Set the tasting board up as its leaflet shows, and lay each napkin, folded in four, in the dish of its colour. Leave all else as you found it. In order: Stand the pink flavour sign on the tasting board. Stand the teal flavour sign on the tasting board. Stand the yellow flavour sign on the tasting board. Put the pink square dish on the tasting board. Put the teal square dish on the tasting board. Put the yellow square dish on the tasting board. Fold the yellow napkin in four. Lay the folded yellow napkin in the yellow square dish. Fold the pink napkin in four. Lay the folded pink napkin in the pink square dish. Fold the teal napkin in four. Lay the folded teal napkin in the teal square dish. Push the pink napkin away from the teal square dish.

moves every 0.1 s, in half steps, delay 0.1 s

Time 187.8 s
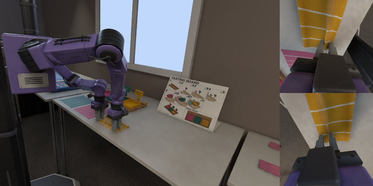C517 R472620443500600500567500575022e472504385 L442620470500600500433500425020e380573526

hold
R500500500500500500504 L500502500500500500504
hold
R502500500500500500505 L500502500500500500504
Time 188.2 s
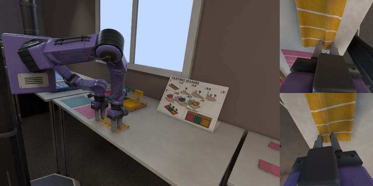C517 R472620443500600500567500575030e472504385 L442620470500600500433500425028e380573526

hold
R500500500500500500505 L500502502500500500504
hold
hold
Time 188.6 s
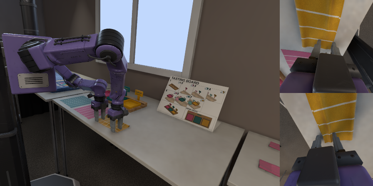C517 R472620443500600500567500575040e472504385 L442620470500600500433500425036e380573526

hold
R500488500 L498496500
R498474500500500500504 L498486500
R497452505500508500500e490476480 L498472500
R495442507500516500500 L496458501
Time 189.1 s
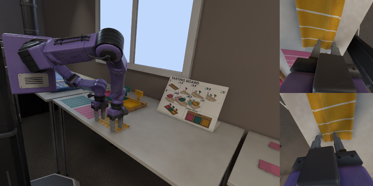C517 R472619443500600500567500575044e472503384 L442620470500600500433500425036e380573527

R492452512500526500500 L492450510
R492472512500534500500 L488448521500500500504
R491492514498540500500 L480460533
R491498516498542502500 L474474542
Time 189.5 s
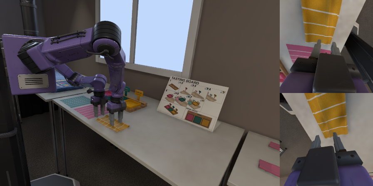C517 R471610445500600500576499566044e470498383 L441611471500600500433500425040e382570530

R491498516500542500500e503494522 L467486546
R491498516500540500500 L466492550
R491498514500540500500 L464494551
R493500514500540500500 L464494551500500500503
